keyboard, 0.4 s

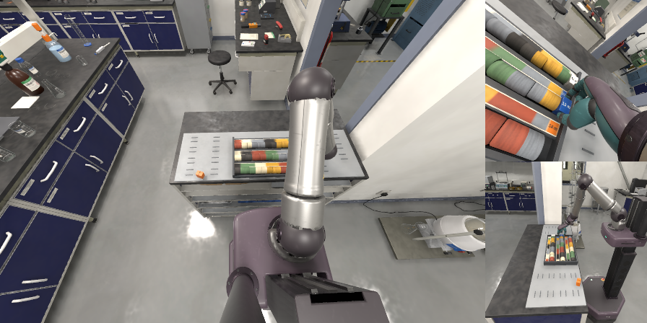R 320 747 485, 0 100 0, -3 0 100, 17, tips 15 25 124, 15 69 125, 7 45 63, -10 43 56, -22 42 51. Base. Camera 797, 0 86 51, 100 0 0

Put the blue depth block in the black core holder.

> f1 x14 thumb -3 -24 10 index -4 22 10
